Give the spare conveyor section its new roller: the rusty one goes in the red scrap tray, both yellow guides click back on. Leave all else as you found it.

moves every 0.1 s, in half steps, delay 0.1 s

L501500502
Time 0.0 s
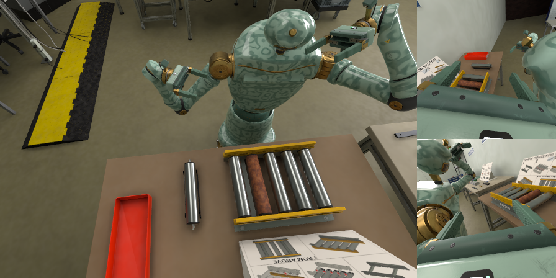C559 R491638395594507466466502406110e458703424 L583594381412522458469541586111e671630368

R499494503e497494517 L501492504e511490509
R501478504e489476541 L500478507e525472526
R500460507498500501500e486456555 L500460510497500499500e533458538
R500450507e485444553 L501450509e531452542
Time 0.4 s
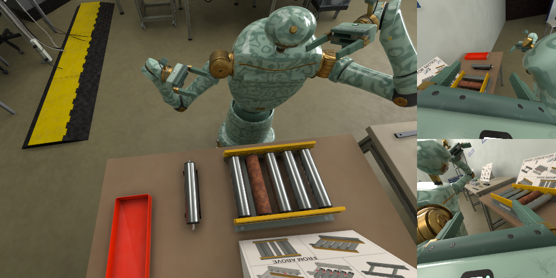C559 R491633396594507466466501406110e455697431 L583589382412522458469542586111e675624373

R501448502e485442546 L502448503e524452539
R502452499e486444541 L501450497e520454533
R499458498e491448537 L501456497e516460530
R499466498e497454538 L499468496501500502500e516470528
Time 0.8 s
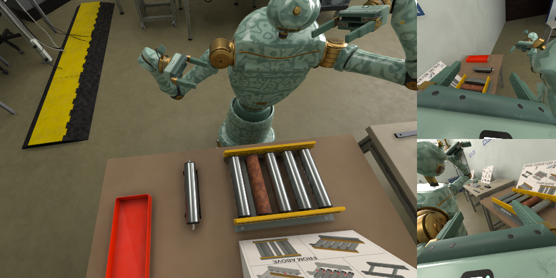C559 R491623396594507466466501406110e453687438 L583579382412522458469542586111e679616379

R499482496e500468536 L499484496e516482523
Re500486522 L501496494
R501502497502502499500 L501500497502500499500
R500500500
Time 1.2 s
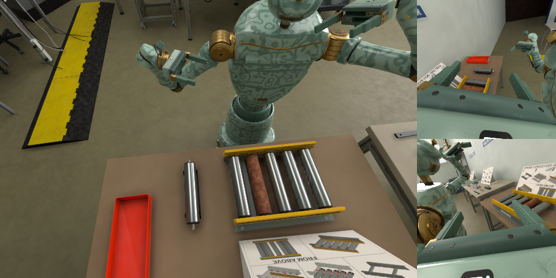C559 R491620395594507466466501406110e452680445 L583576381412522458469541586111e682612384

R499498503500500500500
hold
B501498500
L500500500 B505493500
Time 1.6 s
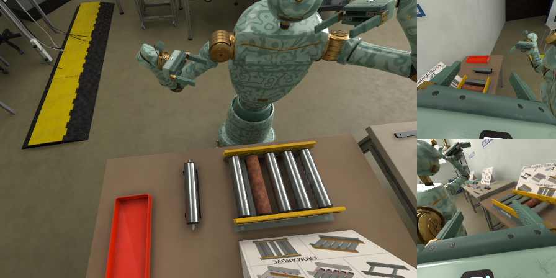C559 R491620395594507466465502406110e452680445 L583576381412522458469541586111e682611384

B511487500
B516481500
B519475500
B522471500
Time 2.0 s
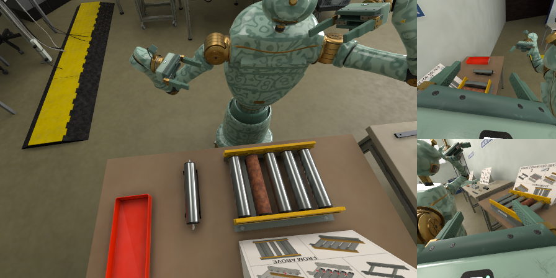C559 R484620390594507466465502406110e447680440 L576576376412522458469541586111e676612379

B525469500
B525468500
B524469500
B523471500
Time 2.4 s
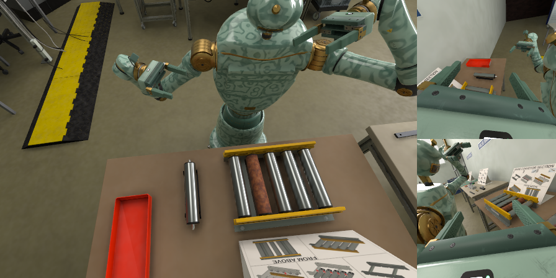C559 R470620379594507466465502406110e433680430 L562576365412523458469540586111e663612369

B521474500
B516480500
L504498502 B511486500
B506492500
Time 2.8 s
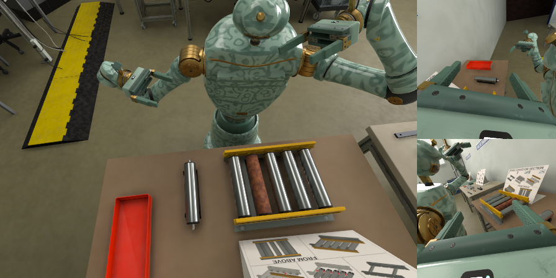C559 R459620371594507466465502406110e422680422 L551576357412523458469540586111e651612361

hold
hold
hold
hold
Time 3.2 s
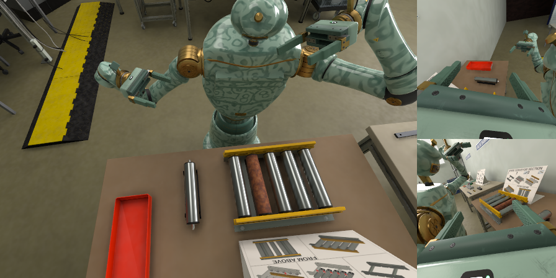C559 R458620371594507466465502406110e420680420 L550576357412522458469541586111e649612359

hold
R515504490501500502497 L504512488503500498497
R535510477501498504490 L508528473506500494490
R557518459500496507500 L515548454508502490500
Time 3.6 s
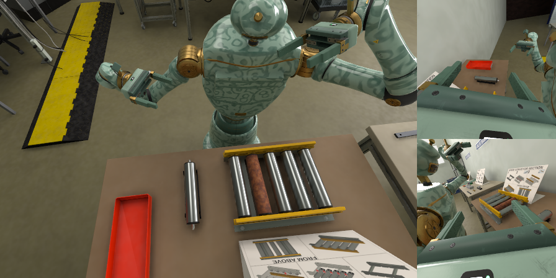C559 R462621368594509466466502406100e419680419 L551579354413525459470539587101e650614360

R573526448500496507493 L519562439511502488493
R584530446501496509500 L521570431514502485500
R587530446501496512493 L520570429514502485493
R587530446500494514500 L520572429513502484500
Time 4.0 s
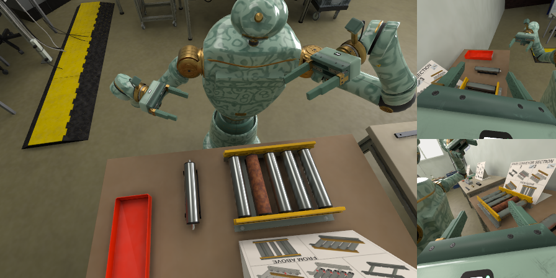C559 R477627358594515470469501405086e419679415 L555592341415536463475534591086e653622361

R588532448501494516492e487472441 L522572429513502484493
R590534451501494516500 L522572429514502485500
R593532456501492519492 L522572429514502485492
R592534462502492521500 L521570431513500484500
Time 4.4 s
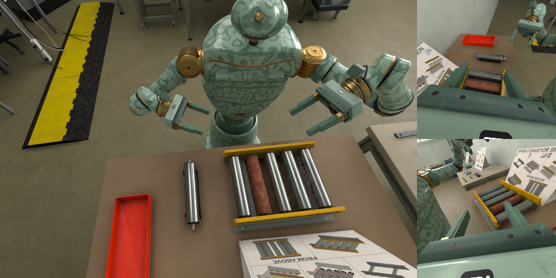C559 R500635346593528477477498403070e416671397 L561611322419551470481525595072e654630362

R593536466501490523492e529474401 L522570429513500484493
R595536472502488528500 L522572429513502484500
R596536481502486532494 L521572428513502484493
R586534492502486532500 L521568428513500484500
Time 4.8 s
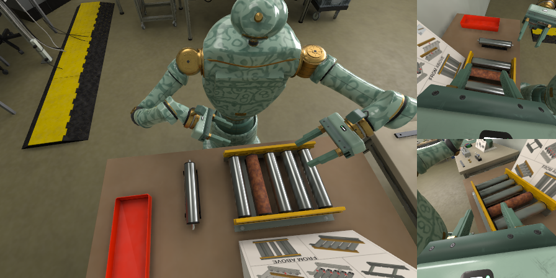C559 R522643340587547487487496401056e425664374 L565628306426564478486517598058e651632359

R579532502504486534493 L522568429513500484493
R575530507504486534500 L521568431512502485500
R573530508504484534494 L521570428512502485493
R570530508504484534500 L521570428513500484500
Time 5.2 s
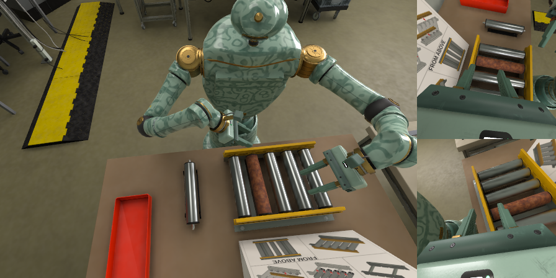C559 R539650341573568498500497400043e440654356 L571644290434574487489508599044e644632353

R569530509502484532497 L519568432512500485497
R564538510501488526500 L506566448509500489500
R556546508501492519500 L493562464504500492500
R537540504500496510500 L488546482
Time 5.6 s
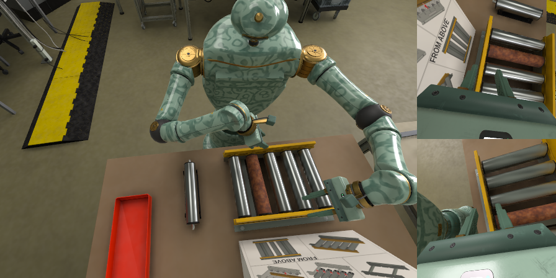C559 R551658342559580505510500400040e453647348 L573658279439579494490500600041e635631348

R519528504 L487528495499498498500
R508514502500500500500 L491512501
hold
hold
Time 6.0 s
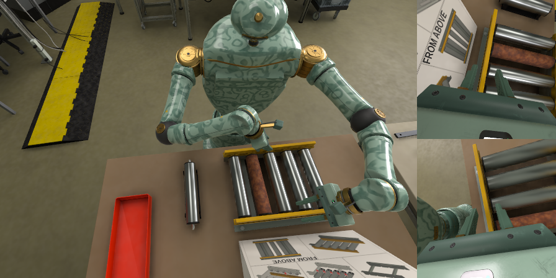C559 R555663342557582506511500401040e459649347 L571663278441580493490501599041e632634346

R499498503
hold
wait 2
R499498503 L498496501
hold
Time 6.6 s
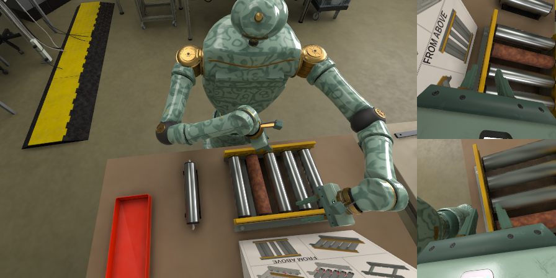C559 R555663343557582506511500401040e459649347 L571663278441580493490501599041e632634346

R498498501
hold
hold
R509510503e508514502 L494512502499500498500
R516524506 L487526502
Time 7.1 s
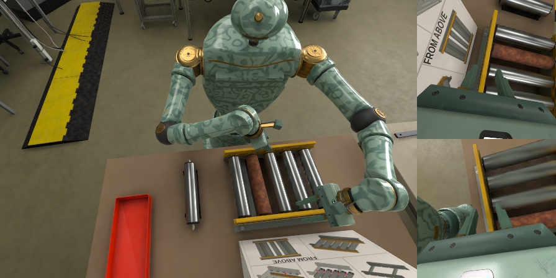C559 R555663343557582506511500401040e459650347 L571663277441580493490501599041e632634346

R521538505 L483540500
R522544504 L479548497
R517538503 L482538498
R509524503 L488524501
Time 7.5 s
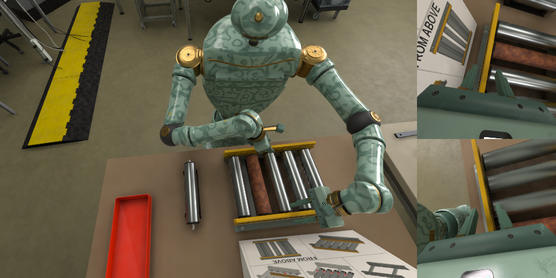C559 R560671343557582506511500401040e462654348 L567671277441581493490501599041e630638346

R504510502 L495510503
hold
hold
R500498500500500500460 L500498500502500499460
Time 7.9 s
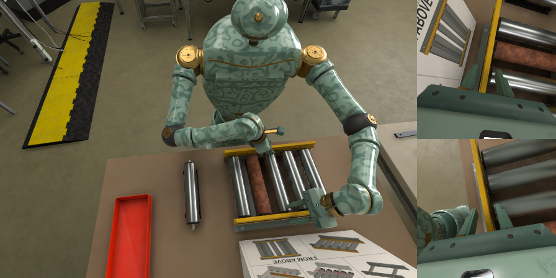C559 R561674344557582506511500401040e462656348 L566675277441581493490501599041e629640346

hold
hold
hold
hold
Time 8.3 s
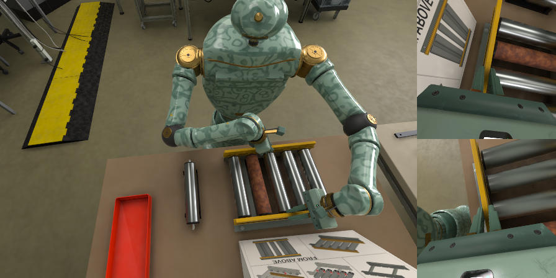C559 R561674344557582506511500401011e463656348 L566675277441581493490501599012e629640346

hold
R500486500 L499486503
R500470500 L501470502
R497454499500502500500 L501446502
R493454500500506500500 L502436503
R483460492500512500500 L505422504
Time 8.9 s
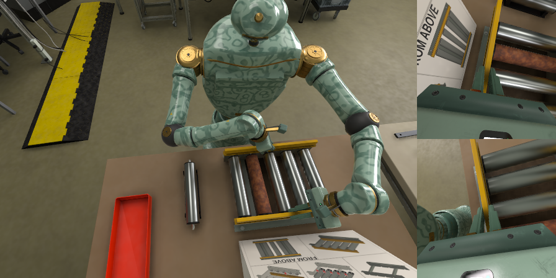C559 R560668343557582506509500400011e463651347 L566667277442581493490501599012e629634345

R470468484500520500500 L516410509
R459482479500528500500 L539418522
R453494474500534500500e460506512 L563436532
R452500472500536500500e461510514 L572460536500500500500
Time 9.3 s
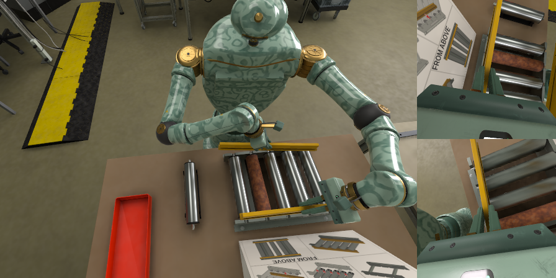C559 R553662339557582495491500400011e456649348 L572650280442581493489501599012e635626348

R450500473500536500500 L568476533
R452500475498536501500 L551484526
R452500475498536501500 L531490518500500500500
R452500475500536500500 L514496510
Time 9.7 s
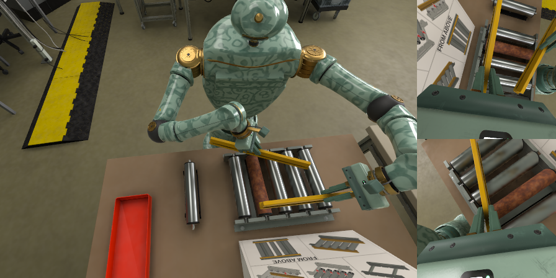C559 R544663333554582481467500406011e449650350 L584645286442581493489501599012e643625352

R452500475500534500500
R452500475501534502500
R452500475501536502500
R452500475500536500500
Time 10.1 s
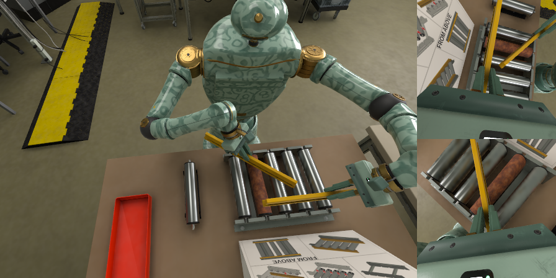C559 R533663327547582468443501418011e442649353 L586645287442581493489501599012e645625354

R450500476498536501500 L501498502
R451500478498536501500
R451500478500536500500e475476512
R448500477500536500500e472466512
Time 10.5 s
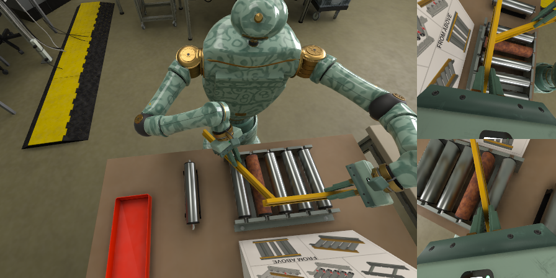C559 R521664321535582455420500440011e435646357 L586645287442581493489501599012e645625354

R446500476500536500500e476466511
R448502477501534502500e478468510
R448502477501534502500e478466510
R449510479498534501500e479470512
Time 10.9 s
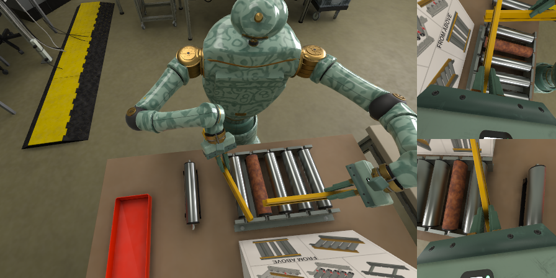C559 R509664315521582447407500464011e429638359 L586645287442581493489501599012e645625354

R451524480498532501500e482482512
R460548484500526500500e485496513
R473572489500518500500e491518511
R485578496500510500500e495534511
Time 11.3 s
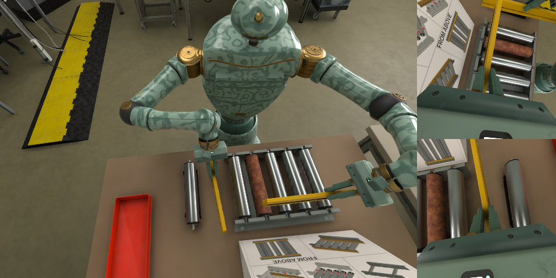C559 R500673310508582444401500486011e426638362 L586645287442581493489501599012e645625354

R493572500500504500500e498530508
R496552501e499516506
R498532504e499506503
R499514503500500500500
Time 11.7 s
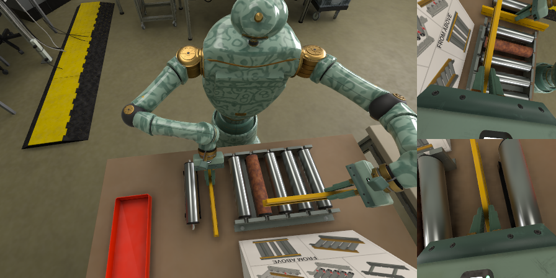C559 R498687309506582444401500489011e426642363 L586645287442581493489501599012e645625354

hold
hold
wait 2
R499502503500500500515
hold
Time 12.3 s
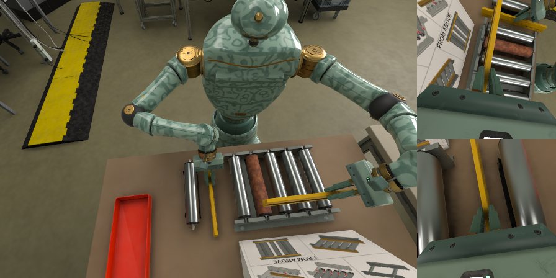C559 R498688309506582443401500489011e426642363 L586645287442581493489501599012e645625354

hold
R501498502
R502488503
R501472504
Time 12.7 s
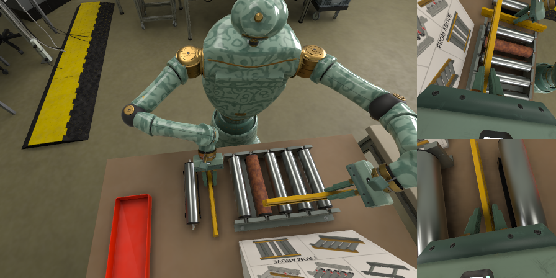C559 R498688309506582443401500489026e426643363 L586645287442581493489501599012e645625354

R500448507
R503424512
R522420512500500500507
R551434507e539446462
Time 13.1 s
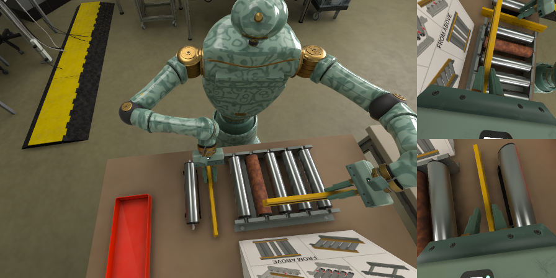C559 R499675311507582443401500489027e427635361 L586645287442581493489501599012e645625354

R575456505498500501508e562434449
R592478501e577442446
R601488499497500499509e593446449
R604490500e601450456
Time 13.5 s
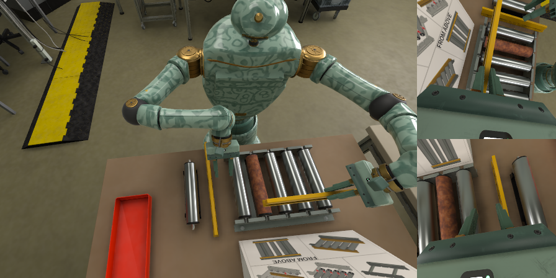C559 R516667312506582442401500489051e444621350 L586645287442581493489501599012e645625354

R602490501497500499507e599460464
R598492499e597462476
R584498499496498498504e581476484
R561510497e558494490
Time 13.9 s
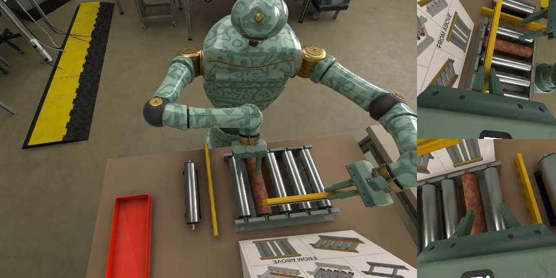C559 R538666312506581441401499490062e465613344 L586645287442581493489501599012e645625354

R535522495e537502494
R513524494e518502498
R502518496e502504499
R499508498
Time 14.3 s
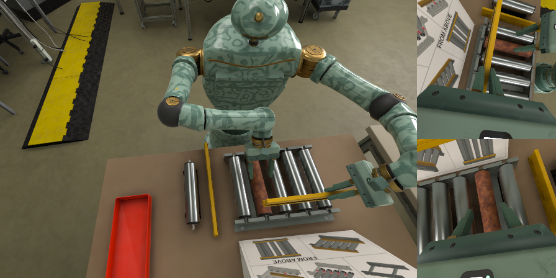C559 R545671311506580440401500489062e470614343 L586645287442581493489501599012e645625354

hold
hold
hold
R499516498
R499534496
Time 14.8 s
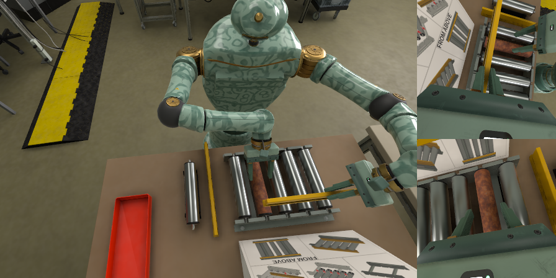C559 R545672310507580440401500489062e470615343 L586645287442581493489501599012e645625354

R499548491e508514497
R500552490e512516497
R502542492e508518497
R501530494
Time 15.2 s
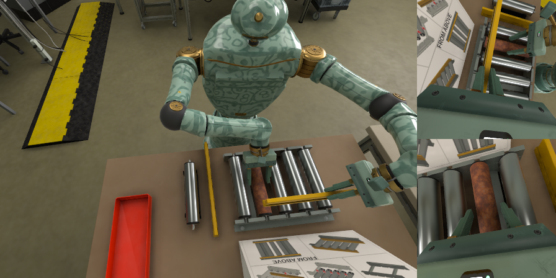C559 R545682308507580440401500489062e472619342 L586645287442581493489501599012e645625354

R499514498
hold
hold
R500498500500502500460
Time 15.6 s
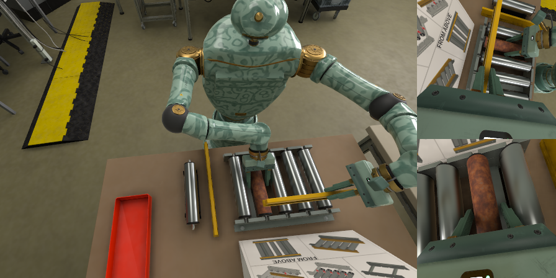C559 R545685307507580440401500489062e472620342 L586645287442581493489501599012e645625354

R500498500500502500460
R499498503500500500460
R499498503
hold
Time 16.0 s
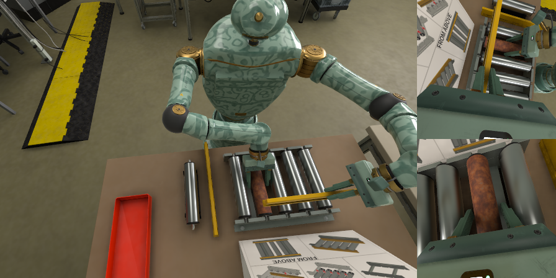C559 R545685307506580440401500490056e472620342 L586645287442581493489501599012e645625354

R500498500500500500464
hold
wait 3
R500480500
R500458500
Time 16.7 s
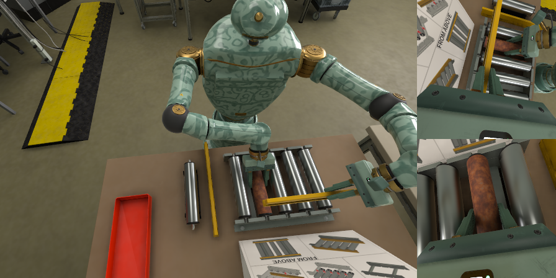C559 R545685307506580441401500490050e472620342 L586645287442581493489501599012e645625354

R498434501499500498500
R494424502
R474438493
R449464481
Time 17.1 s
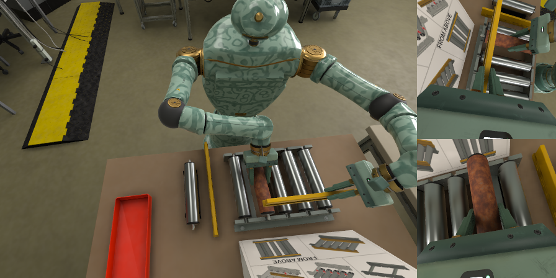C559 R544671307507580440401501489050e468612344 L586645287442581493489501599012e645625354

R424484469
R406494464
R398498463
R398498463
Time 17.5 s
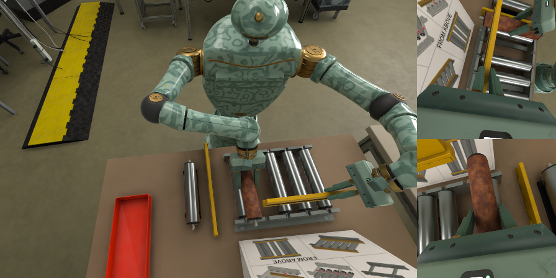C559 R529669301507580440401501489050e455612347 L586645287442581493489501599012e645625354

R398498463
R398500463499500503500
R399500462e440508536
R398500460e445508537
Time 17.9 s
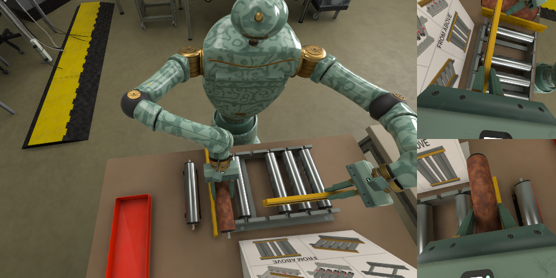C559 R507669291507580441401501489050e437616354 L586645287442581493489501599012e645625354

R401498461e453512534
R401500461e459512532
R401502461e467514527
R400500459e470512527
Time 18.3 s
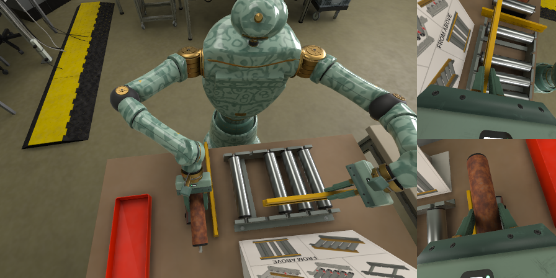C559 R485670282507580441401500488050e426618362 L586645287442581493489501599012e645625354

R400500459e479512519
R402500458e484512516
R402502458e491512508
R402502458e497514502
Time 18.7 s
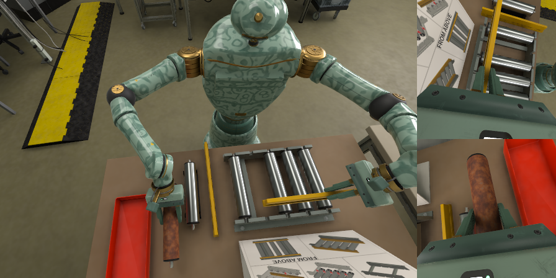C559 R460672270508580441401501488050e421622366 L586645287442581493489501599012e645625354

R402502458e504514495
R404500458e512514485
R411500461e518514480 L501498502
R422500466e524514474
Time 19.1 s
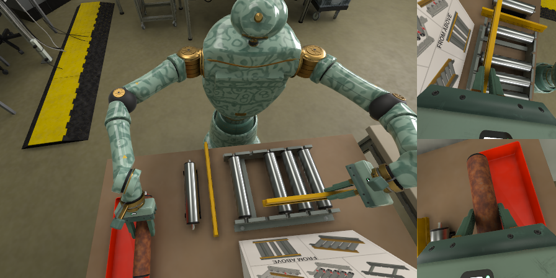C559 R439673260508580441401501488050e424625364 L586645287442581493489501599012e645625354

R446498476e523510477
R468496485e518506483
R487494495e509502492
Re502500499
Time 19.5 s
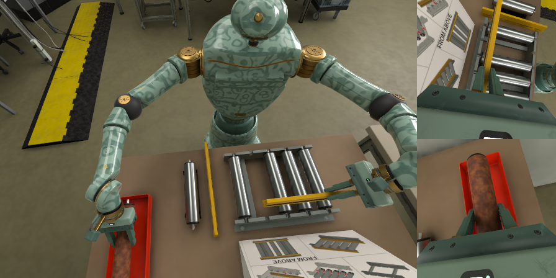C559 R428674255508580440401501489050e428627360 L586645287442581493489501599012e645625354

hold
hold
hold
hold
hold
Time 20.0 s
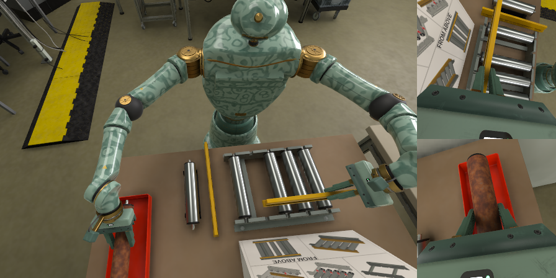C559 R428674254507580440401501489050e428627360 L586645287442581493489501599012e645625354

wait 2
R501506504
R500520507
R498536508
R497544507
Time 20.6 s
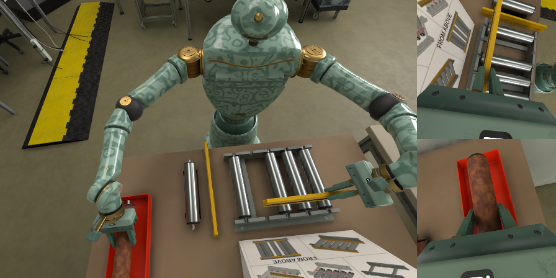C559 R428679255507580440401501489050e427630361 L586645287442581493489501599012e645625354

R499540506
R501530504
R501520504498500501500
R501516502498500501515
